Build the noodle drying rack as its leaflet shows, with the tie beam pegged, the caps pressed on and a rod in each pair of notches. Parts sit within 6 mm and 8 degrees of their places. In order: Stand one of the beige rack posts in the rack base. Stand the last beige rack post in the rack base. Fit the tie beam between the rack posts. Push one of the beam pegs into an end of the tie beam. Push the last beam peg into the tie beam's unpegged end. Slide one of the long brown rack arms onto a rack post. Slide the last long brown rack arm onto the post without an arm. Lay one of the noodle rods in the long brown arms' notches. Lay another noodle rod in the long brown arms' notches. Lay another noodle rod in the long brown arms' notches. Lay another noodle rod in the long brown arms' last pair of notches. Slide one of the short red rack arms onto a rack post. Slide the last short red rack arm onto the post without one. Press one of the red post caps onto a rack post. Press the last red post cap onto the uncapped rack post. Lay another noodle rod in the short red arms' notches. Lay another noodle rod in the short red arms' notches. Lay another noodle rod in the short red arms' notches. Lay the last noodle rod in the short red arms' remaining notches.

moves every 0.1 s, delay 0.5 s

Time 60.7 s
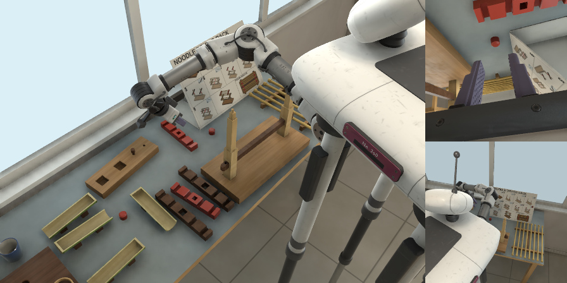C546 R467738500535582544422500562037e526662508

R451522480501469501500
R455523483501473501500
R467520489500480501500
R480516495500487500500
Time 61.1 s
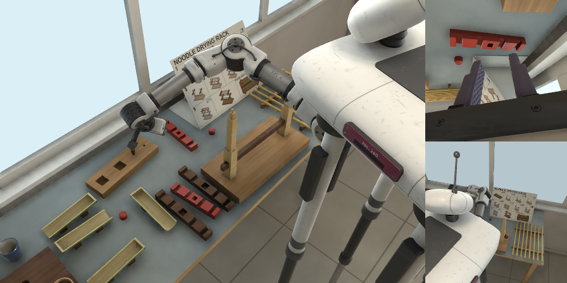C546 R448744493512582557402500521034e517666499

R491509499500493501500
R497505500
hold
hold
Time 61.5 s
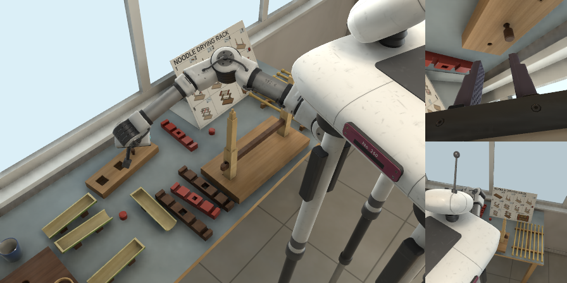C546 R430752486490581558401500483034e510672492

hold
R499505503499500499503
R499510506499500499495
R499514508
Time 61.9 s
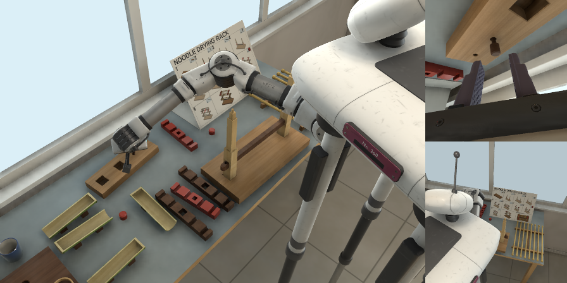C546 R428755486486581557403500477034e510673492

R500514507
R500513506
R499511505
hold
hold
